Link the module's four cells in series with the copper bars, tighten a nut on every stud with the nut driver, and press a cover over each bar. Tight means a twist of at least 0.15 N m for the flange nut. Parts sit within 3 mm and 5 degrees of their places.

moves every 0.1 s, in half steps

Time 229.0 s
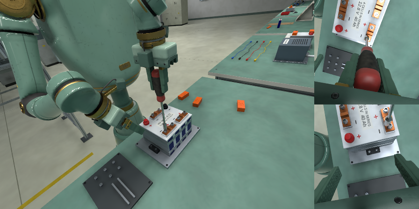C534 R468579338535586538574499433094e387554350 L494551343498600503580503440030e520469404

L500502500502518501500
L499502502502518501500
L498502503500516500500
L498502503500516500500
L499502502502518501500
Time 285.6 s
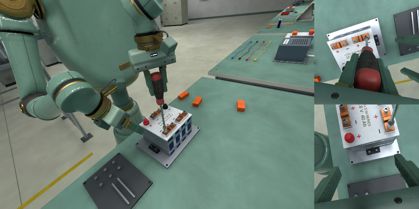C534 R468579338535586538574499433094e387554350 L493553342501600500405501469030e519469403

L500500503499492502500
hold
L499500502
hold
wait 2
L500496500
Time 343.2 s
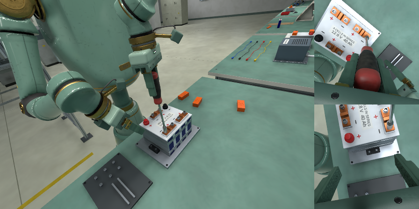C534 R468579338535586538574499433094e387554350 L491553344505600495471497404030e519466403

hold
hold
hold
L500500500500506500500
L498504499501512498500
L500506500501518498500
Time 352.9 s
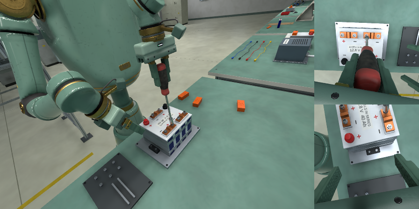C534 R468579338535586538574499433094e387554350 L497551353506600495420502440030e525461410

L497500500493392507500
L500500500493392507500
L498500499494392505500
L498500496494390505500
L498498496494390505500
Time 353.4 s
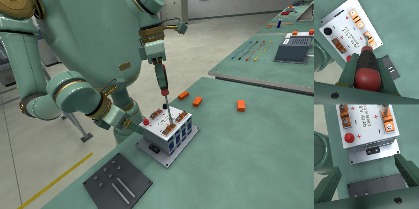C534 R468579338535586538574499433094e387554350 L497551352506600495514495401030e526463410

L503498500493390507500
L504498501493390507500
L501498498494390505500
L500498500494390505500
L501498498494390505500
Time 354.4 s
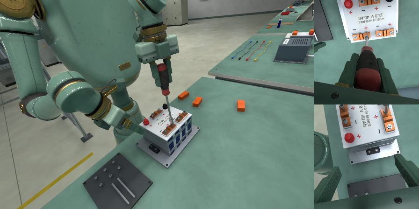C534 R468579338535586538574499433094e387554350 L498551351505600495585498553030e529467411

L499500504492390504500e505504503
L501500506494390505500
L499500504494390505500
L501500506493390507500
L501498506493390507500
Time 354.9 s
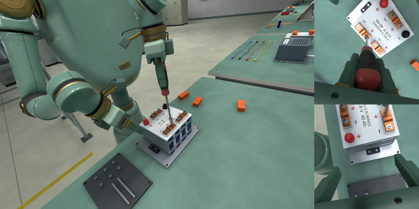C534 R468579338535586538574499433094e387554350 L498551352506600494502506600030e531470412

L499500502495390507500
L498500503494392505500
L496500502495408504500
L498498503495428504500
L500498500498458503500
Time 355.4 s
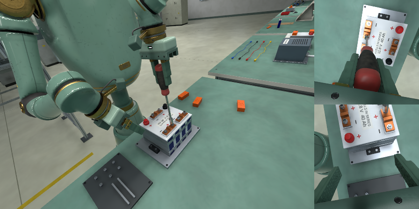C534 R468579338535586538574499433094e387554350 L498551352507600494425509566030e532474413

hold
hold
hold
hold
L500500503
hold
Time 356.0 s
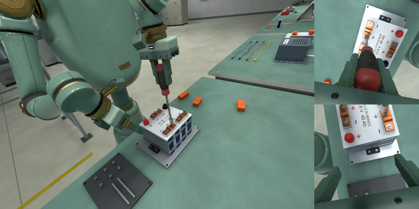C534 R468579338535586538574499433094e387554350 L498551353506600495421508561030e532474413

L502502501
L500502500
L500502500
L501502498
hold
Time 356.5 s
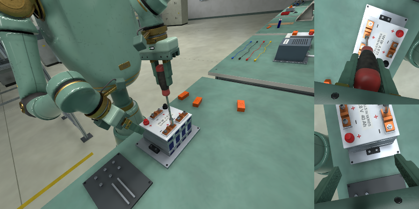C534 R468579338535586538574499433094e387554350 L499551352506600495421508561030e532475413

L502502497500504500500
L501500498500514497500
L502500497500526497500
L504500498501538498500
L502500497502550497500
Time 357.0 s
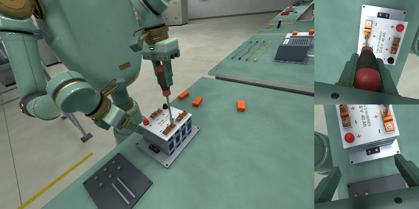C534 R468579338535586538574499433094e387554350 L499552352505600495436507576030e532474413

L501500498501560496500
L498500499502576494500
L500500497505596493500
L500500497505610493500
L498500499505614493500
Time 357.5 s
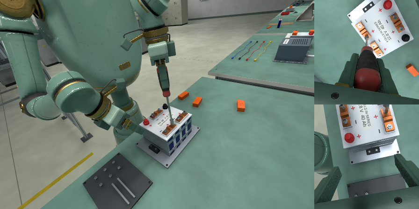C534 R468579338535586538574499433094e387554350 L499552351506600495511505599030e531471412

L497500500505614493500
L497500500505614493500
L498502496506616495500
L495502497507614493500
L497500498506614495500
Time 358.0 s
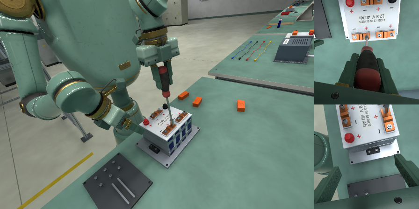C534 R468579338535586538574499433094e387554350 L498553351506600495591497541030e528468410

L494500501505616493500
L496500499506614495500
L497500500506616495500
L496502502506614495500
L496502502506614495500
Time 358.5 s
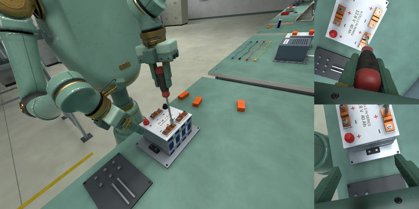C534 R468579338535586538574499433094e387554350 L497553351506600495581492442030e527466409

L496500502506614495500
L498502503506616495500
L498502503506616495500
L499500504506614495500
L499500504506614495500
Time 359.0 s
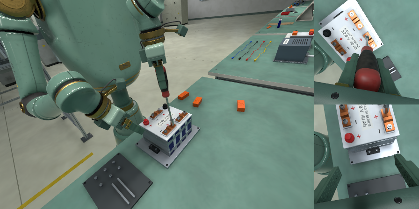C534 R468579338535586538574499433094e387554350 L497553352506600495492496400030e526463409

L502500501508614496500
L502502501508614496500
L502500504506614495500
L500500503506606495500
L502500501505588496500
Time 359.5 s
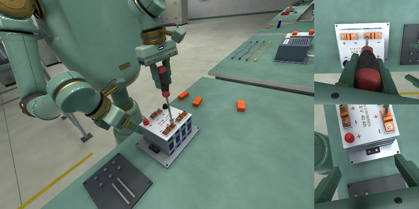C534 R468579338535586538574499433094e387554350 L498553353507600495412504452030e526462409

L503500500504560498500
L499500502501528498500
hold
hold
hold
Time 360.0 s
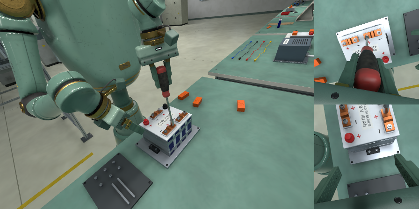C534 R468579338535586538574499433094e387554350 L498553353507600495405505469030e525461409

L499496502499492502500
L499492502499486502500
L497490500
L499490502499492502500
L502494501498472503500
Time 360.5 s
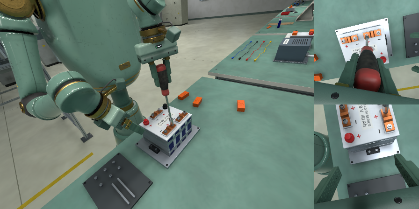C534 R468579338535586538574499433094e387554350 L498551353506600495408504460030e526461410

L500496500498446503500
L498500499497418505500
L496500499494400505500
L497498498494394505500
L497498498494392505500
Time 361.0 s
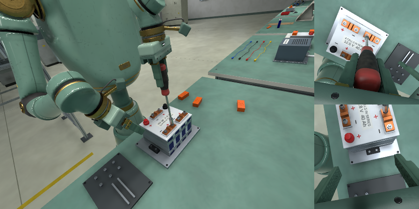C534 R468579338535586538574499433094e387554350 L497551353506600496466498406030e526462410

L498498496494390505500
L496500499492390504500
L500498497494390505500
L501498498493392507500
L502498497493390507500
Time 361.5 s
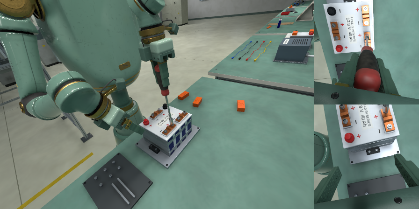C534 R468579338535586538574499433094e387554350 L497551352505600495559493420030e527464410

L501498498494390505500
L503498500494390505500
L503498500494392505500
L500498500494390505500
L502498501494390505500
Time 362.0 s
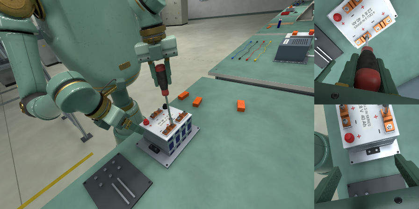C534 R468579338535586538574499433094e387554350 L497551351505600495600495507030e528466410

L503498502494390505500
L502498501494390505500
L502500501494390505500
L502500504494390505500
L502500504494390505500
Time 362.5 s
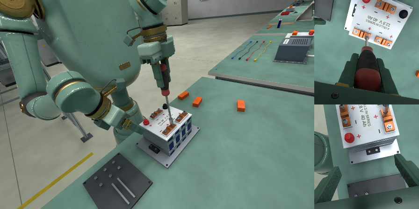C534 R468579338535586538574499433094e387554350 L498551351506600494549502587030e530469411

L500498503494390505500
L499498504494390505500
L498498503494392505500
L498500503494390505500e507510505
L501500506493392507500
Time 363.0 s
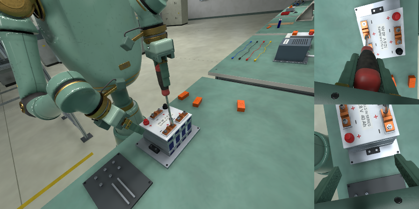C534 R468579338535586538574499433094e387554350 L498551352507600494454508588030e531473412

L499498504494408505500
L500498503497428505500
L499500502498460503500
hold
L498498499500498500500
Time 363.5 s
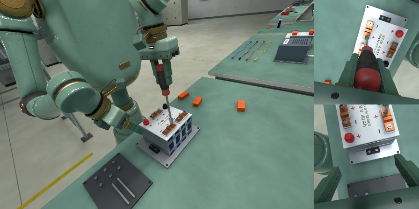C534 R468579338535586538574499433094e387554350 L499551352506600494421508561030e533475414

hold
L500498500
hold
L502500501
L502502501
hold
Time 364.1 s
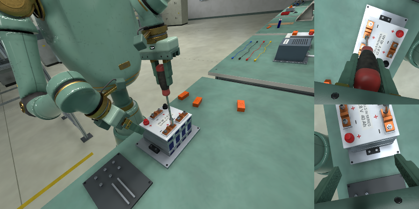C534 R468579338535586538574499433094e387554350 L499551352506600495421508561030e533475414

hold
L500500500
L503502500
L503502500
L501502498
L501502498500508497500
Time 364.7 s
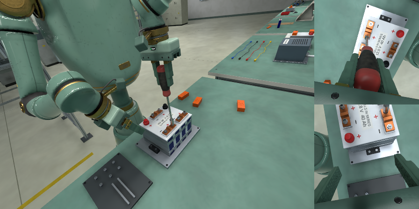C534 R468579338535586538574499433094e387554350 L499552352506600495421507561030e533476413

L502502497500520497500
L502502497501534496500
L502500497501544496500
L504500498501556496500
L502500497502566494500
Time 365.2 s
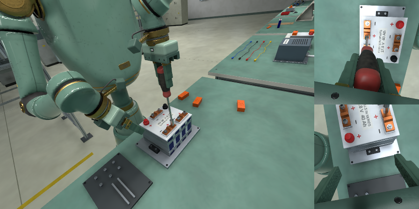C534 R468579338535586538574499433094e387554350 L500553352505600495445507583030e532475413

L500502497503586492500
L500502497503604492500
L500500500503612492500
L500500497505614493500
L497502498506614492500
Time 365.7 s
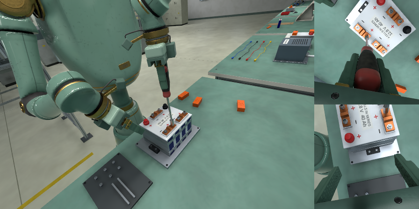C534 R468579338535586538574499433094e387554350 L499553351505600495532504595030e530471412

L495502497506614492500
L498500499505614493500
L497500500505614493500
L497502500505614493500
L497502500505616493500
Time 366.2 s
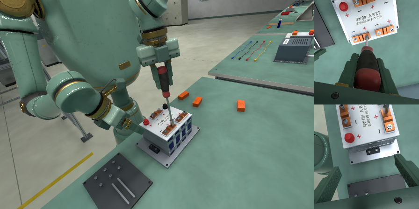C534 R468579338535586538574499433094e387554350 L498553351505600495597496522030e528468410

L498500499506616495500
L497500498507616493500
L496502502506614492500
L498502503505614493500
L498500506505614493500
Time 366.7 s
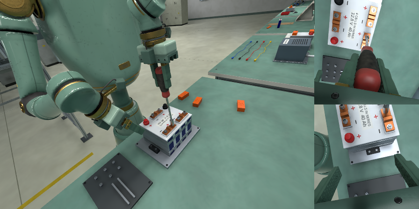C534 R467579338535586538574499433094e387554350 L497553351506600495568493427030e527465409

L500500503506616495500
L502500501506614495500
L499502502507614493500
L498502503506614492500
L502500504505616493500
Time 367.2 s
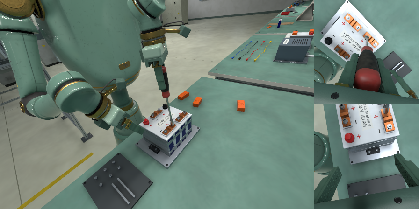C534 R468579338535586538574499433094e387554350 L497553352506600496472497404030e526463409

L503500502506616495500
L504500501506612495500
L502502501505596493500
L502502501503574495500
L501500498502544497500
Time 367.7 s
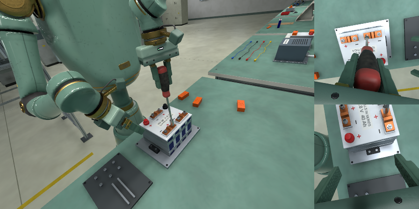C534 R468579338535586538574499433094e387554350 L498553353506600495407504463030e526462410

L501500498
hold
hold
L497494500498492499500
L499490502497486500500
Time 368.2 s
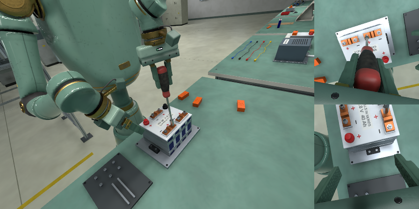C534 R468579338535586538574499433094e387554350 L498553353506600495405505468030e525462409

L499490502497488500500
L499492502497490500500
L498494499499472502500
L498496499498448503500
L498500499497420505500
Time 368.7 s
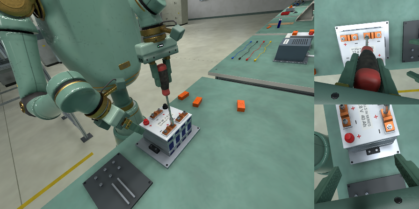C534 R468579338535586538574499433094e387554350 L498551352506600495416503446030e526461410

L497500500494400505500
L496498499494392505500
L497498498494392505500
L498498496494390505500
L501500498493390507500
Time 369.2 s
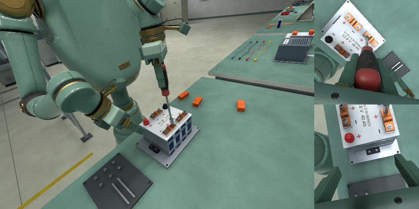C534 R468579338535586538574499433094e387554350 L497551352506600496494496400030e526463410

L503500500493390507500
L501500498494390505500
L501498498494390505500
L498498499492390504500
L501498498494392505500
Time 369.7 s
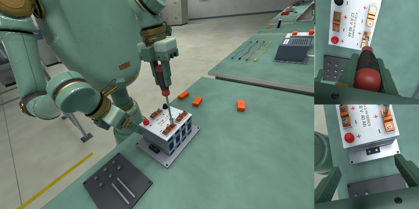C534 R468579338535586538574499433094e387554350 L497551351505600495581493441030e527465410

L503498500494390505500
L503498500494390505500
L502498501494390505500
L503498500494390505500
L503498500494390505500
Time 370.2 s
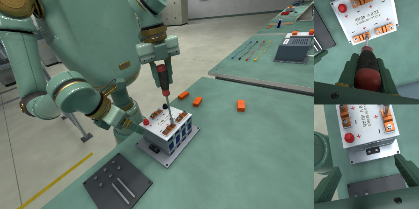C534 R468579338535586538574499433094e387554350 L498551351505600495593497536030e529467411

L502498501494390505500
L500500503494392505500
L501498506494392505500
L501498506494390505500
L501498506494390505500
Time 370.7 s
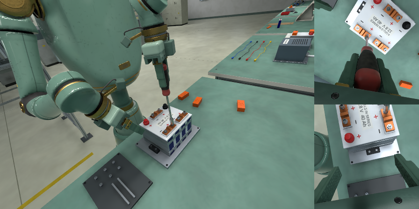C534 R468579338535586538574499433094e387554350 L499551351506600494522504598030e531470412

L499500504494390505500
L498500503494390505500e507510505
L498500503494394505500
L499498504494408505500
L498500503495428504500
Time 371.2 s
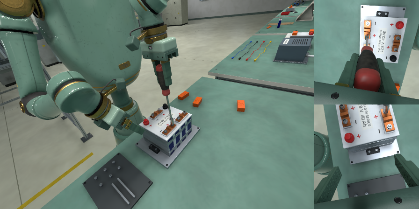C534 R468579338535586538574499433094e387554351 L499551352507600494433509574030e532474413

L499500502498458503500
hold
hold
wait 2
L499500502
hold
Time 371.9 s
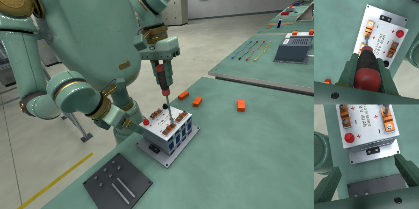C534 R468579338535586538574499433094e387554351 L499551352506600495421508560030e533475413

L499502502
L500502500
L501502498
L501502498
L501502498
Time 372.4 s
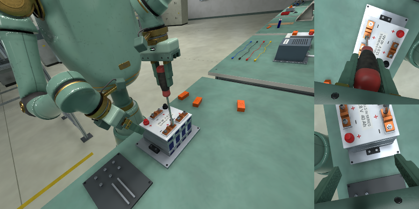C534 R468579338535586538574499433094e387554351 L499552352506600495421508561030e532476413

L503502500498504499500
L503502500498514499500
L504502498500526497500
L502500497501538496500
L501500496502550494500
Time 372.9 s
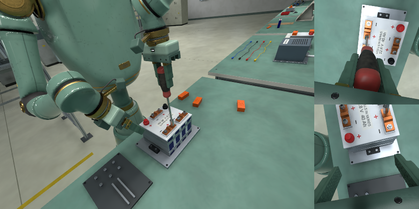C534 R468579338535586538574499433094e387554351 L499553352505600495436507576030e532476413

L501500496502560494500
L502502497502576494500
L503502500502596494500
L498502499503610492500
L501500496505614493500
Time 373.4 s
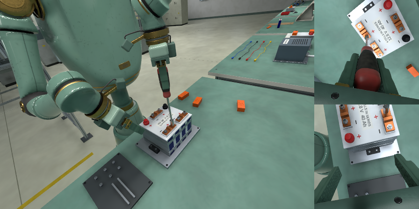C534 R468579338535586538574499433094e387554351 L499553351505600495512505599030e531472412

L496500495506614492500
L498502496505614493500
L497502500503616492500
L496502499505616493500
L497500500505616493500
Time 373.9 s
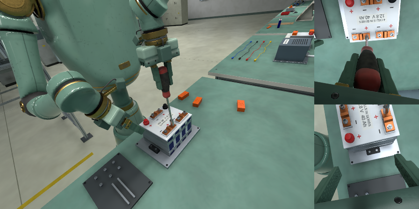C534 R468579338535586538574499433094e387554351 L498553351505600495591497541030e529469410

L500500497506614495500
L498502499506614495500
L497502500505614493500
L496500502505616493500
L498500503505614493500
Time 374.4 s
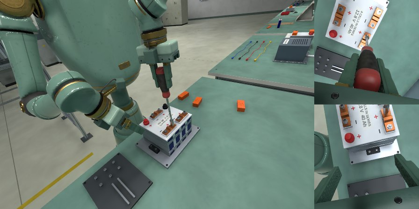C534 R468579338535586538574499433094e387554351 L497553351505600496582493442030e527466410

L498502503505614493500
L499502504505616493500
L496502502506616492500
L498500499507614493500
L500500500507614493500
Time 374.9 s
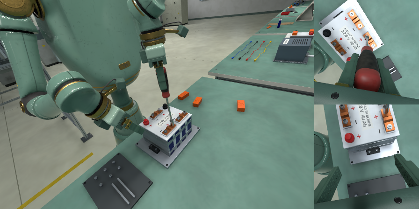C534 R468579338535586538574499433094e387554351 L497553352506600496492497400030e526464409

L502500501506614495500
L502500504505616493500
L502500504505614493500
L500500503505604493500
L504500498505586496500
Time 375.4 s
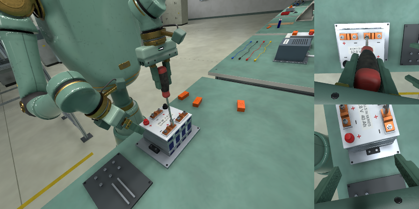C534 R468579338535586538574499433094e387554351 L498553353507600495413504452030e525462409

L502500501502560497500
L501500498501528498500
hold
hold
hold
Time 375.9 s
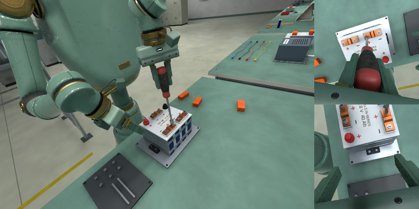C534 R468579338535586538574499433094e387554350 L498553352506600496405505469030e525462409

L502496501499492502500
L499492502497486500500
L499490502
L497490500498492499500
L497494500497472500500
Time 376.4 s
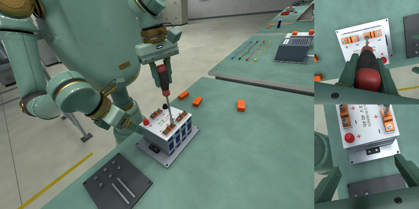C534 R468579338535586538574499433094e387554350 L498552352507600495408504460030e525461410

L496496502496446502500
L498498503494420505500
L499500502493400507500
L498500499493392507500
L495500497494390505500
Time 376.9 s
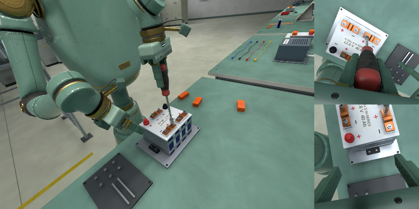C534 R468579338535586538574499433094e387554350 L497552353506600495466497406030e526462410

L496498495494390505500
L500498497493390507500
L501498498493390507500
L501498498494392505500
L501498498494392505500
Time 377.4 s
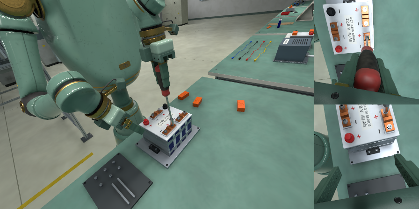C534 R468579338535586538574499433094e387554350 L497551352506600495559493420030e527464410

L504498498493390507500
L506498499493390507500
L503500500494390505500
L500500500494390505500
L500498500494390505500
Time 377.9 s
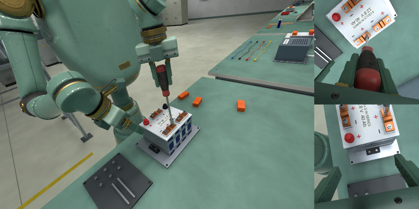C534 R468579338535586538574499433094e387554351 L498552351505600494600495506030e528467410

L502498501494390505500
L502500501494390505500
L500500503494390505500e505506503
L502498501494388505500
L500498503494390505500
